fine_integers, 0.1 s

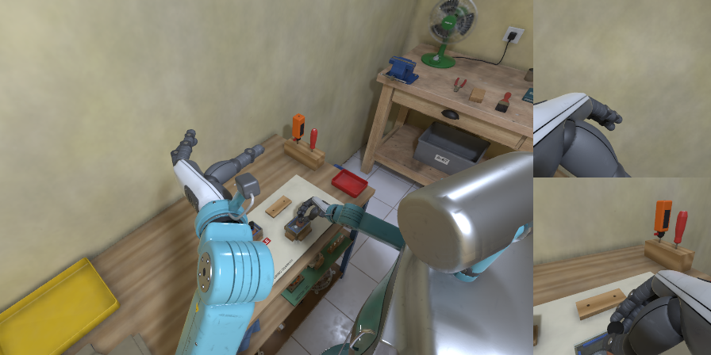R 437 -299 93, 59 31 -75, 48 -88 1, 13, tips 16 32 125, 21 61 126, 4 59 125. L 448 62 705, 16 -98 -8, -99 -17 2, 96, tips 15 12 123, 21 -106 124, 4 -106 125. Base. Camera 198 357 1021, 35 -60 -72, -88 -48 -3
43692,-29887,9276,-27049,-6879,-10288,1316,1610,3171,12454,2120,6079,12595,424,5894,12501,44807,6214,70478,14004,-11630,12725,9600,1514,1194,12311,2122,-10561,12426,408,-10615,12531,0,0,0

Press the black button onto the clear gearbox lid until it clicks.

43685,-29887,9277,-27063,-6847,-10195,1287,1609,3166,12455,2120,6177,12594,424,5994,12500,44858,6188,70474,14007,-11629,12722,9600,1513,1192,12311,2122,-10561,12426,408,-10614,12531,-11,24,0
